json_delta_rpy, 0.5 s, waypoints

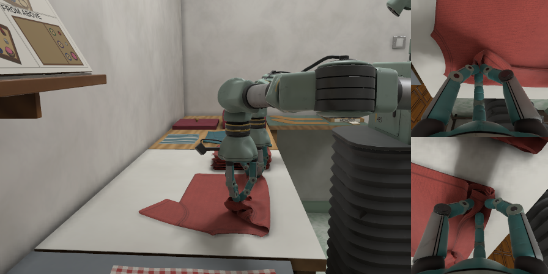R 465 -100 27, 0 0 -100, -97 26 0, 24, tips 0 -20 147, 17 10 147, -18 10 147. L 526 197 60, 0 0 -100, 51 -86 0, 0, tips 0 9 148, 5 -5 149, -5 -5 148. Base. Camera 534 1020 368, 8 -98 -20, -100 -8 -2

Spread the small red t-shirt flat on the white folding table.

{"right": {"position": {"x": -0.6, "y": 0.0, "z": -3.9}, "rotation": {"roll": 0.0, "pitch": 0.8, "yaw": -0.1}, "grip": 0.12, "thumb": {"thumb_x": 0.0, "thumb_y": 4.5, "thumb_z": 0.0}, "index": {"index_x": -3.5, "index_y": -2.5, "index_z": 0.0}, "middle": {"middle_x": 3.5, "middle_y": -2.0, "middle_z": 0.0}}, "left": {"position": {"x": -0.2, "y": 0.2, "z": -0.1}, "rotation": {"roll": 0.4, "pitch": 0.3, "yaw": -0.5}, "grip": 0.25, "thumb": {"thumb_x": 0.0, "thumb_y": -27.0, "thumb_z": -16.8}, "index": {"index_x": -31.5, "index_y": 19.4, "index_z": -27.8}, "middle": {"middle_x": 30.5, "middle_y": 19.4, "middle_z": -26.7}}, "base": {"forward": -0.1, "left": 0.0, "turn_left": 0.0}}
